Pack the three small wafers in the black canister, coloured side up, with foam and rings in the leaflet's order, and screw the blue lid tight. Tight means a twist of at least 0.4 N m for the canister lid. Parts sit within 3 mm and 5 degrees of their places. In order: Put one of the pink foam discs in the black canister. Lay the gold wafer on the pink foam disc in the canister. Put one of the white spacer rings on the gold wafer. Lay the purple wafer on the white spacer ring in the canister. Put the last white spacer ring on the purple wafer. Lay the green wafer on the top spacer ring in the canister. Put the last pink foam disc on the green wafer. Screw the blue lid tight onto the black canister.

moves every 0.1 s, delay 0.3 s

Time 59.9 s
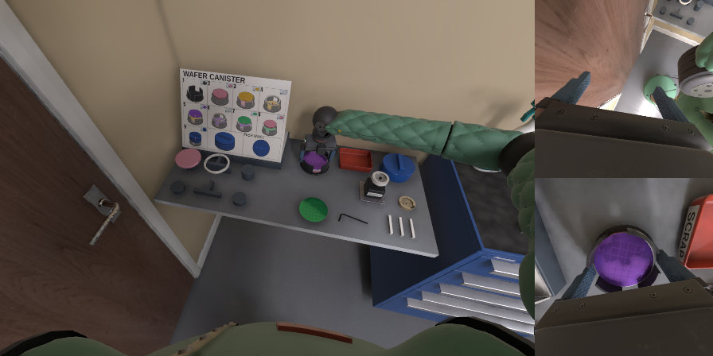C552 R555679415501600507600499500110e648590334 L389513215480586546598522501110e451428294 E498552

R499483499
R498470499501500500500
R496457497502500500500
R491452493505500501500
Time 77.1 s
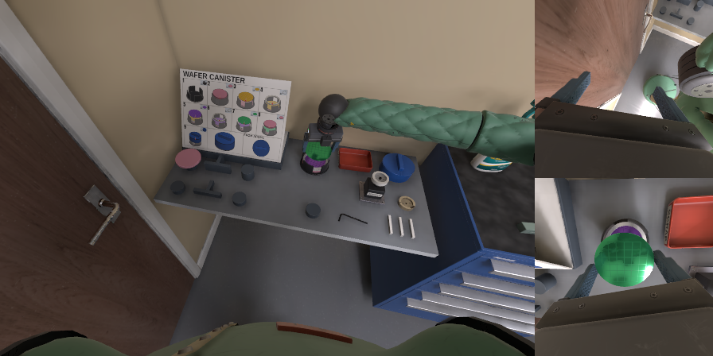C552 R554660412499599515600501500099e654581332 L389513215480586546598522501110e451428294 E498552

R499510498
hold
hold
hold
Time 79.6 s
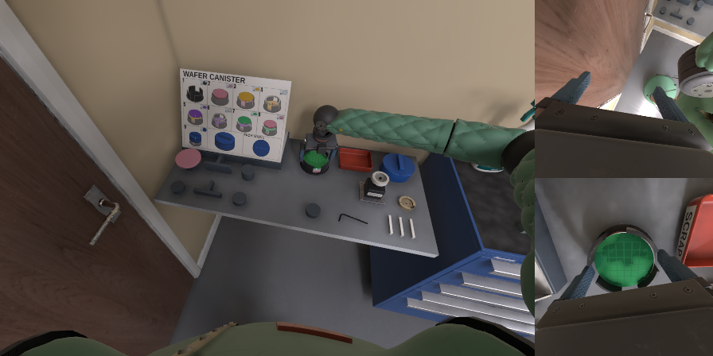C552 R555677415500600507600500500110e649588334 L389513215480586546598522501110e451427294 E498552

R487454491505499501500
R472462483510499503500
R459477475515498505500
R451490470517497506500
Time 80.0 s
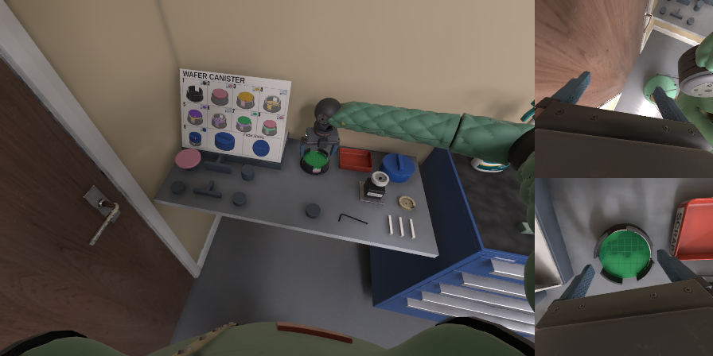C552 R554665414499600509600501500110e652583333 L389513215480586546598522501110e451427294 E498552

R449493469518497506500
R448494471517497506500
R446494473515497506500
R444494477512497505500
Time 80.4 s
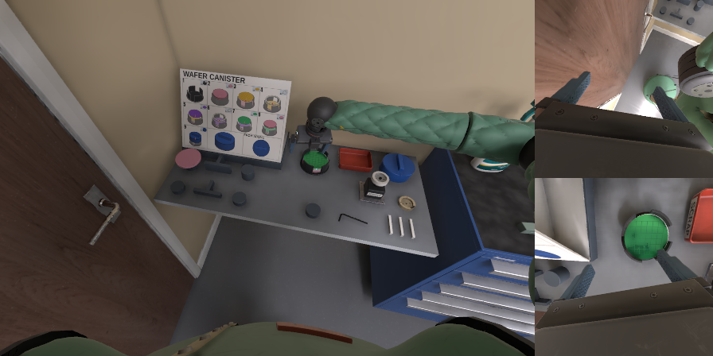C552 R537657405493595530600506504110e652586332 L389513215480586546598522501110e451428294 E498552

R443495480510497505500
R442496485507496505500
R442497488505496505500e461515520
R440498492502496504500
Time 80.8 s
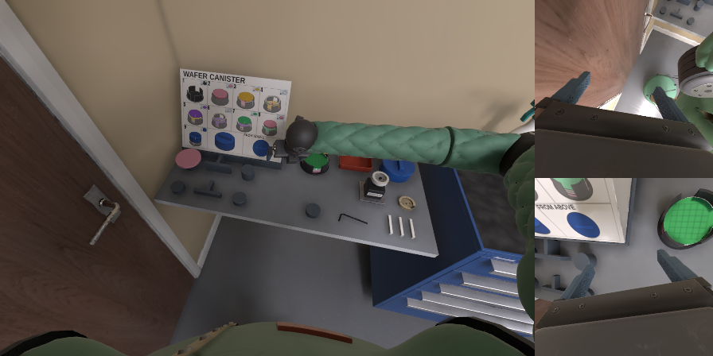C552 R515655395484587547599512510110e642594337 L389513215480586546598522501110e451428295 E498552

R440498495500496503500
R441499498499496502500
R440500501498496501500
R442501506497497499500
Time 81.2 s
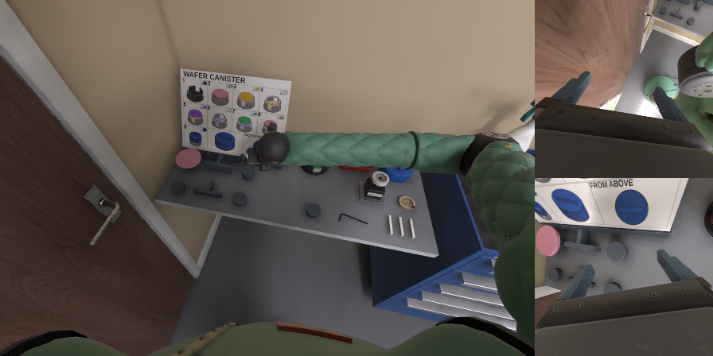C552 R491654392476583551597518516110e625600346 L390513215480586546598522501110e452428295 E498552

R442501510497497498500
R445502513496498496500
R447503517496498494500
R448504521495498492500e432494515
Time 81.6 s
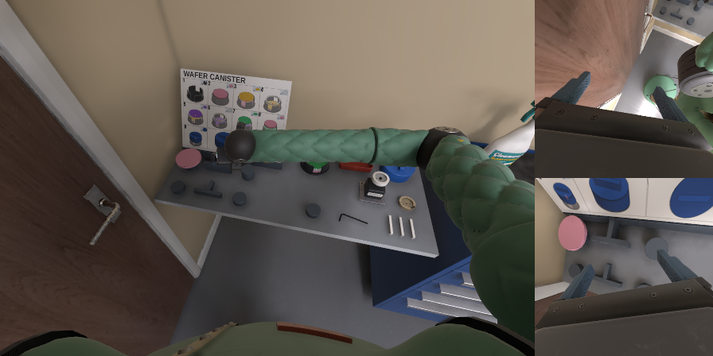C552 R467655394474584547596518520110e603602355 L390513215480586546598522501110e452428294 E498552

R451505524495499491500e432494511
R454504525495499491500e432492508
R459503523495499491500e436492504
R469503518496499493500e448493501
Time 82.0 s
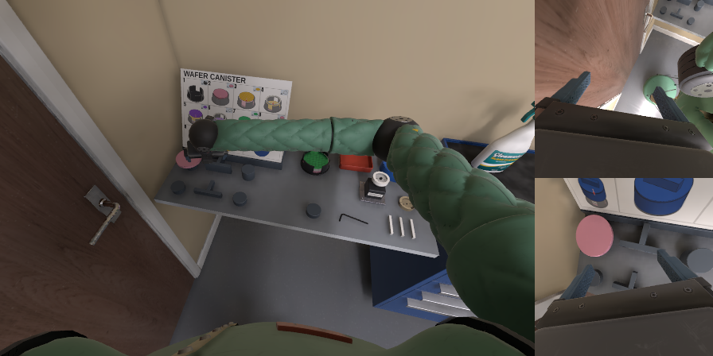C552 R445658402481590540597511522110e576599361 L390514215480586546598522501110e452427294 E498552

R478501512498500495500
R491499506
R498498501500500500500
hold
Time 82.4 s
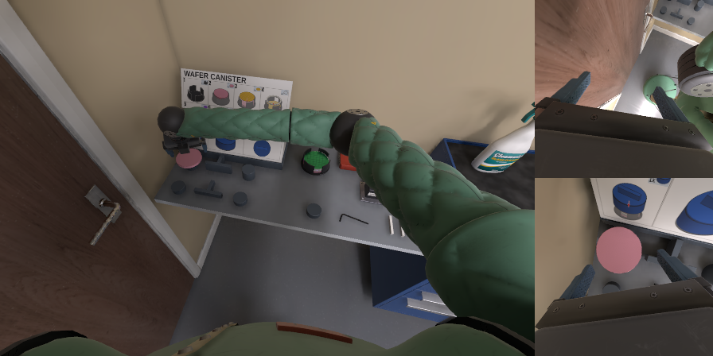C552 R430660411491594534597501522110e556595363 L390514215480586546598521501110e453427294 E498552

hold
hold
hold
hold
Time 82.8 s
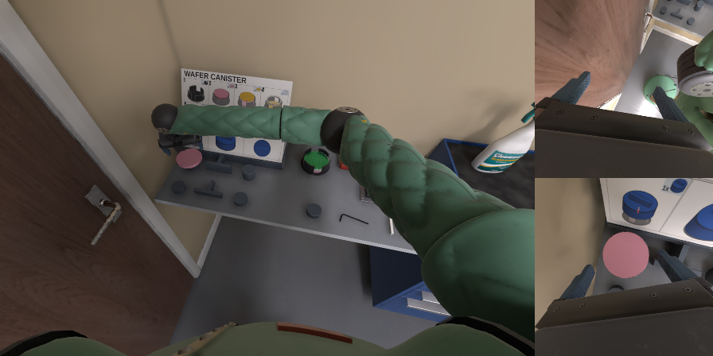C552 R428660412492594533597500522110e554595363 L390514215480586546598522501110e453427294 E498552

R502499499
hold
hold
hold
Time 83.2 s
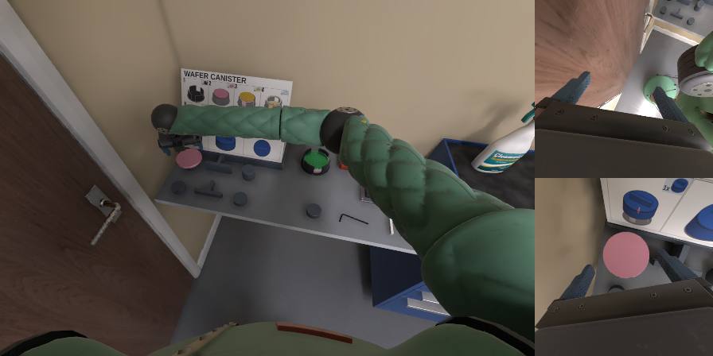C552 R428660412492594533597500522110e554595363 L390514215480586546598521501110e453427294 E498552

hold
R500505500
R500513502
R500520504
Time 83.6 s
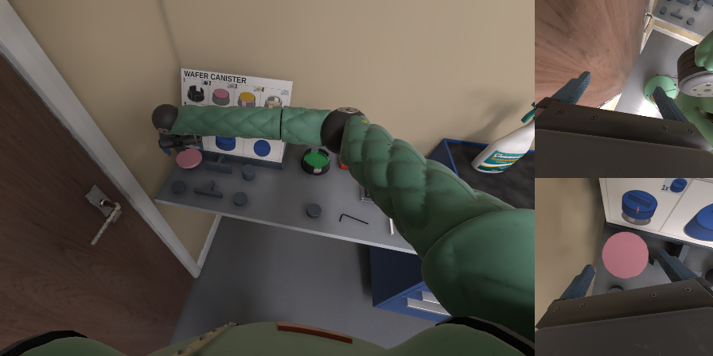C552 R428660412492594533597500522110e554595363 L390514215480586546598522501110e453427294 E498552

R500522505
R500518502
R501514500
hold
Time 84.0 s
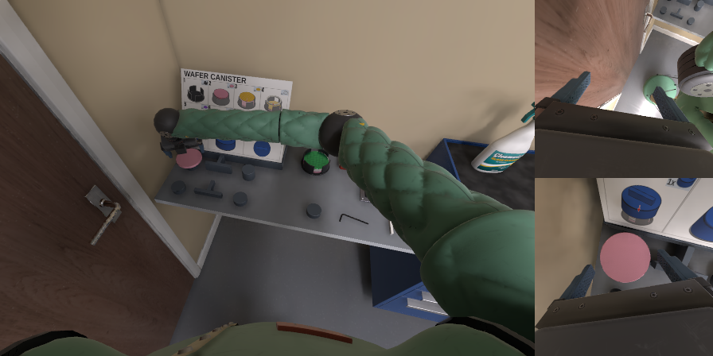C552 R428667414492594533597500522110e553598362 L390514215480586546598522501110e453427294 E498552

R502501499
hold
R501498499500500500485
hold
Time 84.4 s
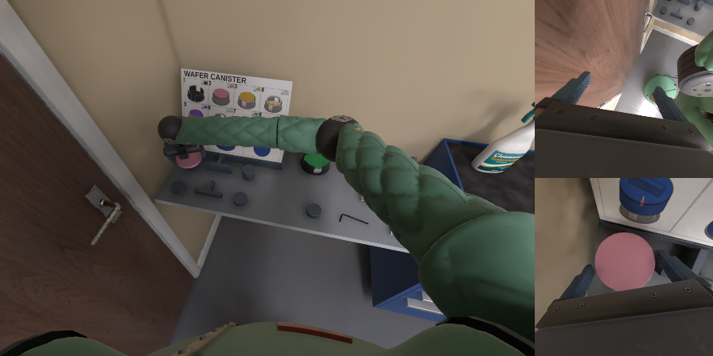C552 R428672414492594533597500522110e552600361 L390514215480586546598522501110e453427294 E498552

hold
hold
hold
hold
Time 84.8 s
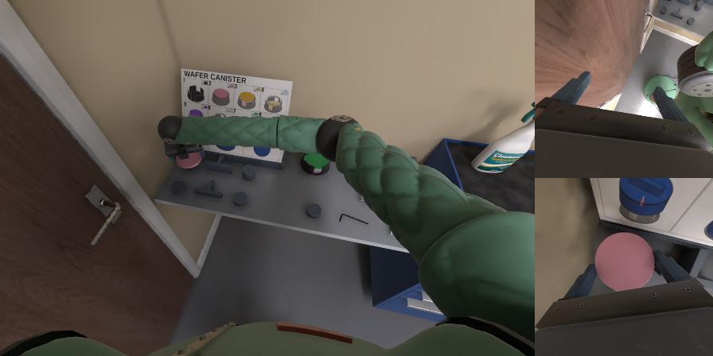C552 R428672414492594533597500522098e552600361 L390514215480586546598522501110e453427294 E498552

hold
hold
R501499499
hold
R502499499
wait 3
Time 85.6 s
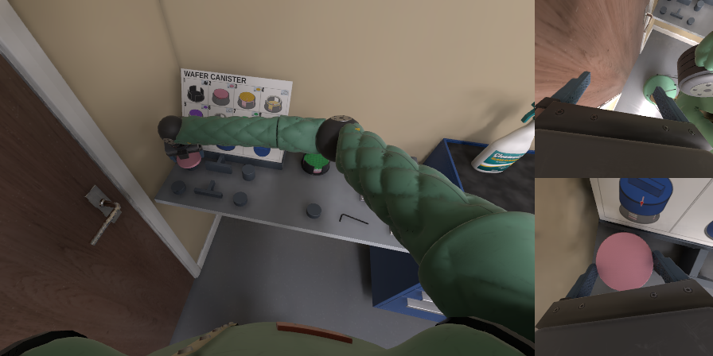C552 R428672414492594533597500522095e552600361 L390514215480586546598522501110e453427294 E498552

R501487499
R503474498e502494503
R511464493501500502500
R522464485503501505500
R535472478504501508500
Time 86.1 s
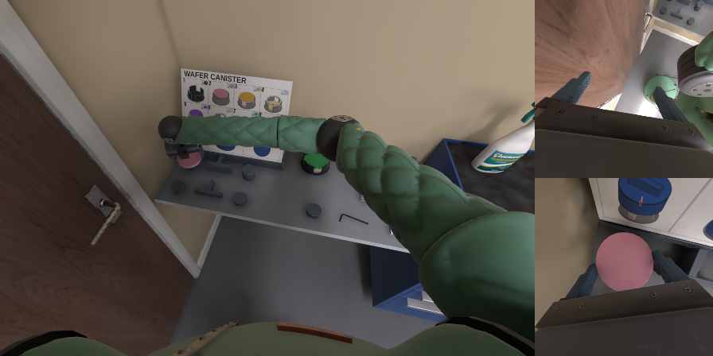C552 R428669414492594533597500522095e553598362 L390514215480586546598522501110e453427294 E498552

R543485473505501509500
R548493472505501509500e563513491
R548495472506501509500e562515487
R549496474505501508500e562513484
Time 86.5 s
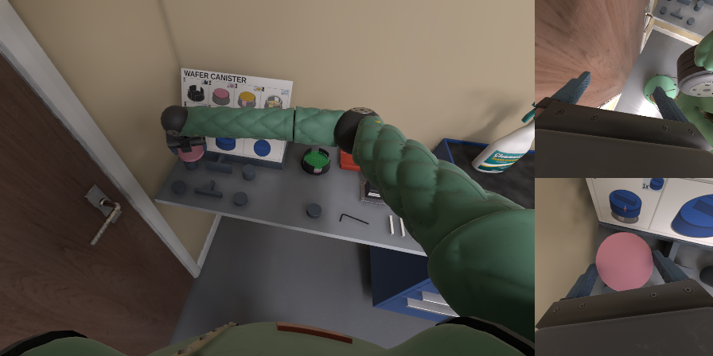C552 R438657408485592538597507522095e573596363 L390513215480586546598522501110e454427294 E498552

R549496477504501507500
R553496481504502505500
R554497485504502503500
R557497490503503502500
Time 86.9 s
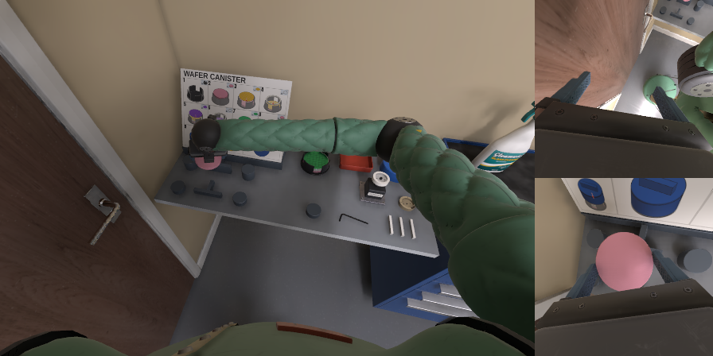C552 R457655397475586545596517521095e598601356 L390514215480586546598522501110e452427294 E498552

R557499494502503500500
R556499497501504498500
R557500500501504497500
R558500503500504496500
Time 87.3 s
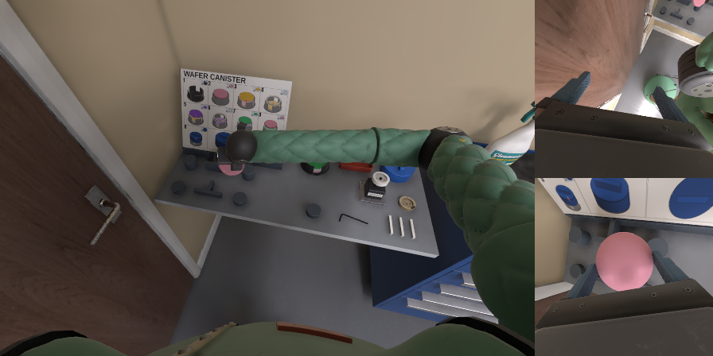C552 R479654392473582550596520519095e621600348 L390514215480586546598522501110e452427294 E498552

R558500506499504496500
R556500510498504496500
R555501514497504495500
R553502518495504495500
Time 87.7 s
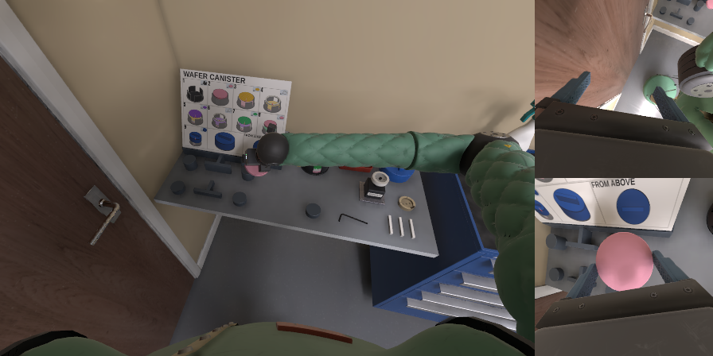C552 R506655392480583552598515513095e639595339 L390514215480586546598522501110e452427294 E498552

R552502521494503495500
R549502524494503495500
R548503527493503494500
R548502529492504494500
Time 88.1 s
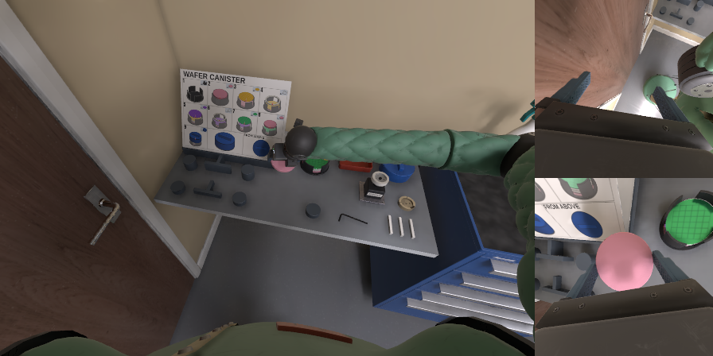C552 R525656398487587548599510507095e651588332 L390513215480586546598522501110e451428295 E498552

R545504527492504495500
R537511522494503496500
R526518515496501497500
R513521507498501498500
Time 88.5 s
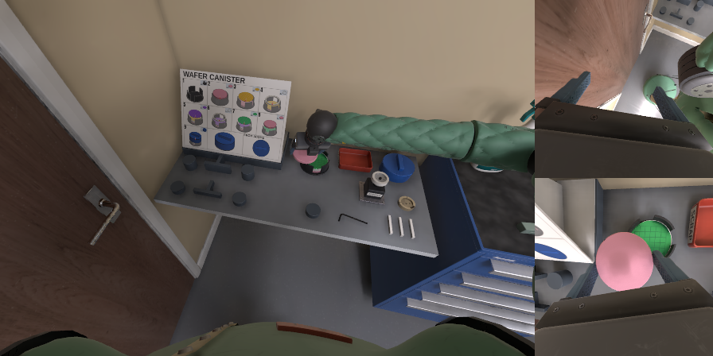C552 R546657410496592539600504502095e657583328 L389513215480586546598522501110e451428295 E498552

R504518502
R499510499
hold
hold
